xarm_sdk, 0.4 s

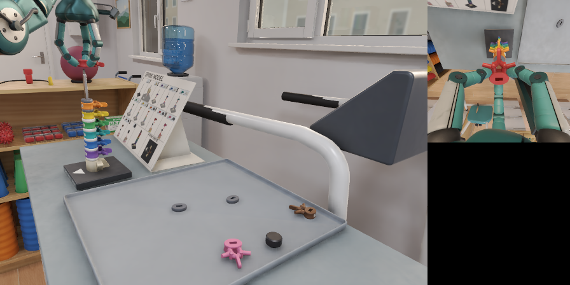R 443 393 1183, 0 0 -100, -47 -88 0, 28, tips 0 -23 152, 21 12 152, -16 9 152. Base. Camera 272 -439 1231, 55 77 -31, 82 -57 4
arm.set_servo_cartesian([443.4, 393.4, 1183.4, -179.8, -0.1, -28.0])
arm.set_gripper_position(160)
arm.move_thumb(0.0, -23.5, 152.1)
arm.move_index(21.3, 12.3, 152.0)
arm.move_middle(-16.0, 9.3, 152.1)
base.move(0.0, 0.0, 0.0)

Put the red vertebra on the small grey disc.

arm.set_servo_cartesian([443.2, 392.9, 1177.6, -179.7, -0.1, -28.5])
arm.set_gripper_position(74)
arm.move_thumb(0.0, -20.6, 151.2)
arm.move_index(16.5, 11.4, 150.3)
arm.move_middle(-12.7, 7.7, 150.6)
